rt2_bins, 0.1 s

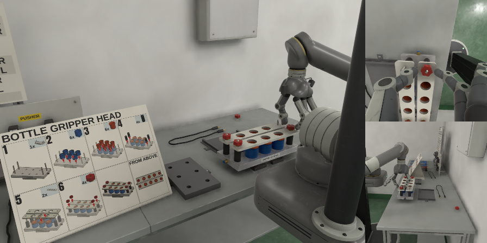R 342 -230 138, 0 0 -100, -100 7 0, 39, tips 0 -32 176, 30 122 160, 0 30 178, -30 122 159. Base. Camera -268 625 524, 80 -48 -36, -53 -85 -4

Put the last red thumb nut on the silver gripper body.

0 130 128 132 128 128 135 190 128 128 128 128 128 128 128 128 128 128 128 128 128 128 128
